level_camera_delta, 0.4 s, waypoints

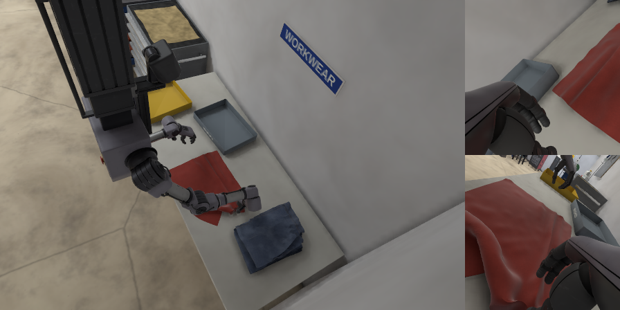R 266 1550 738, 0 100 0, -45 -1 89, 42, tips 15 18 125, 23 75 125, 5 75 126, -13 75 122, -34 76 109. L -50 1511 1128, 5 100 1, -95 6 -29, 27, tips 15 -26 124, 22 -68 125, 5 -68 125, -13 -68 122, -33 -69 109. Base. Camera 2415, 13 81 57, 99 -16 0

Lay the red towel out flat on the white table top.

R465408449532539509499t500500500i500500500m500499500r499500500l500500500 L500500500500500500501t500500500i500500500m500500500r500500500l500500500
